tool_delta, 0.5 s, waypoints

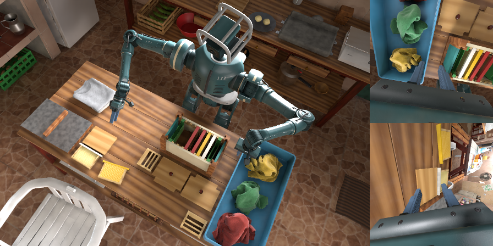R -342 1422 786, -28 66 -69, -13 -74 -66, 50. L 367 1245 504, 0 100 0, -87 0 49, 36. Base. Camera 1548, 5 88 48, 100 -6 0

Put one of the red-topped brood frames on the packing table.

R600548446527529445500 L500500500 B500500500
